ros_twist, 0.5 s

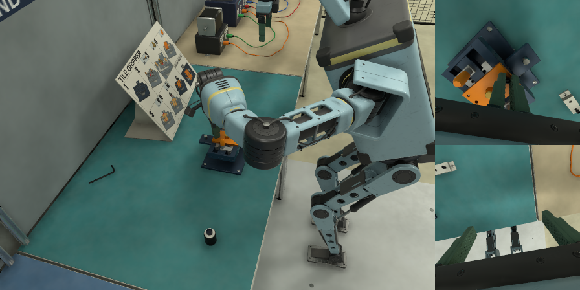R 410 -139 255, 0 0 -100, 0 -100 0, 110. L 488 276 90, 0 0 -100, 59 -81 0, 9. Base. Camera 176 1073 880, 26 -66 -70, -95 -30 -7

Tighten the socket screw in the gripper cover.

right_twist: {linear: {x: 0.000, y: 0.000, z: 0.000}, angular: {x: 0.00, y: 0.00, z: 0.00}}
right_gripper: {position: 0.110}
left_twist: {linear: {x: -0.002, y: 0.000, z: 0.000}, angular: {x: 0.01, y: 0.00, z: -2.08}}
left_gripper: {position: 0.000}
cmd_vel: {linear: {x: 0.000, y: 0.000}, angular: {z: 0.000}}
